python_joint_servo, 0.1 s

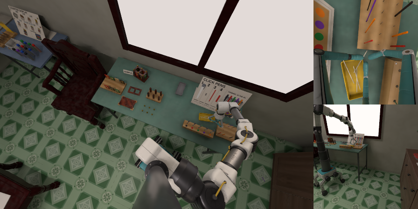R joints 72 16 -122 43 -90 63 42, 599 -216 791, -3 -29 -96, -99 11 0, 15, tips 0 -13 167, 12 7 167, -12 7 167. Torso joints 540. Base. Head 39 69. Camera 20 29 2039, 28 23 -93, 63 -78 0
arm.servo_j([1.258, 0.281, -2.133, 0.754, -1.572, 1.091, 0.727])
arm.gripper.move(0.015)
arm.move_thumb(0.000, -0.013, 0.167)
arm.move_index(0.012, 0.007, 0.167)
arm.move_middle(-0.012, 0.007, 0.167)
torso.move(0.540)
base.move(0.000, 0.000, 0.000)
head.move(0.683, 1.200)

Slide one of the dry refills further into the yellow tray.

arm.servo_j([1.240, 0.272, -2.130, 0.722, -1.570, 1.081, 0.701])
arm.move_thumb(0.000, -0.014, 0.167)
